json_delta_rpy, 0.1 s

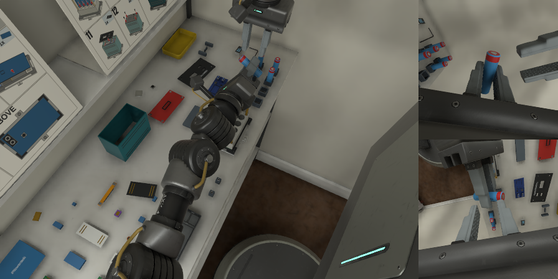R 433 -284 1129, 0 0 -100, 99 12 0, 30. L 433 -288 1071, 12 -99 0, -50 -6 87, 17. Base. Camera 239 205 1585, 27 -43 -86, -83 -56 2

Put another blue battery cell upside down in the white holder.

{"left": {"position": {"x": -0.4, "y": -0.1, "z": 0.1}, "rotation": {"roll": -1.4, "pitch": 11.4, "yaw": -0.1}, "grip": 0.08}}
